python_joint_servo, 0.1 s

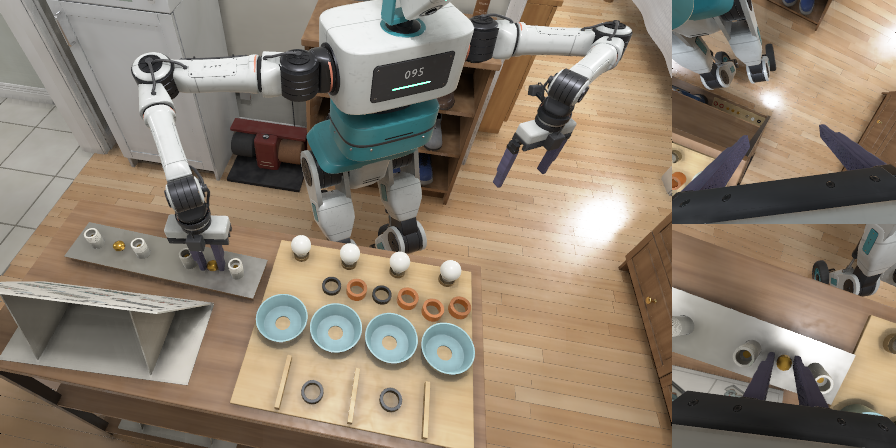R joints 86 110 -99 112 -94 77 -155, 255 -544 46, 0 0 -100, 38 92 0, 34. L joints 98 64 -88 129 -82 95 -115, 345 250 162, 0 0 -100, 0 100 0, 128. Torso joints 306. Base. Camera 865 -495 935, -55 25 -79, 37 93 3
right.servo_j([1.492, 1.920, -1.737, 1.962, -1.635, 1.337, -2.701])
right.gripper.move(0.034)
left.servo_j([1.709, 1.126, -1.536, 2.251, -1.423, 1.656, -2.007])
left.gripper.move(0.128)
torso.move(0.306)
base.move(0.000, 0.000, 0.000)

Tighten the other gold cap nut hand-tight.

right.servo_j([1.488, 1.916, -1.733, 1.958, -1.633, 1.335, -2.745])
right.gripper.move(0.000)
